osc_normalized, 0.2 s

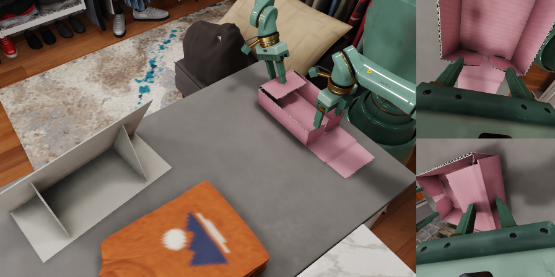R 490 -185 77, 1 52 -85, -2 -85 -52, 39. L 491 38 86, 1 0 -100, -100 0 -1, 81. Base. Camera 1216 448 925, -36 -51 -78, -82 57 0

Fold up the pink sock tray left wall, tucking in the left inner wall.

[0.000, 0.000, 0.000, 0.000, 0.000, 0.000, 0.30, -0.002, 0.000, -0.005, 0.001, -0.001, 0.000, -0.44, 0.000, 0.000, 0.000]
